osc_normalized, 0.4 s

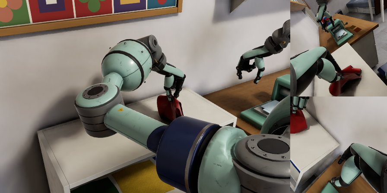R 529 -333 129, -1 0 -100, 96 29 -1, 28, tips 15 17 124, 15 76 126, 6 44 74, -10 41 66. L 581 -24 109, -1 0 -100, 2 100 0, 0, tips 15 -38 125, 16 -52 126, 6 -45 63, -10 -43 55. Camera -82 498 566, 75 -46 -48, -52 -85 0

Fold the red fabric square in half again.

[0.000, 0.000, 0.000, 0.000, 0.000, 0.000, 0.42, 0.000, 0.000, 0.000, 0.000, 0.000, 0.000, 0.000, 0.000, 0.000, 0.000, 0.000, 0.000, -0.012, -0.168, -0.022, 0.104, -0.007, -0.002, 1.00, 0.000, 0.000, 0.000, 0.000, 0.000, 0.000, 0.000, 0.000, 0.000, 0.000, 0.000, 0.000]
